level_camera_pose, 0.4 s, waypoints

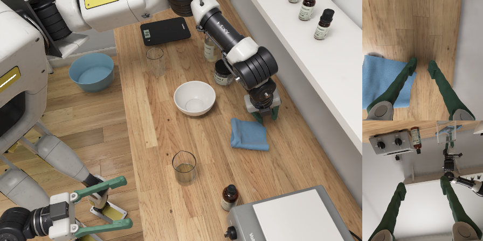R -178 637 241, 97 2 24, -24 0 97, 90. L 248 798 596, 30 92 24, 95 -32 3, 30. Camera 828, -5 80 60, 100 6 0
R456659310597502524476500597090 L562699399530592524595468503030

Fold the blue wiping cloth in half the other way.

L561698402538591516593463492030
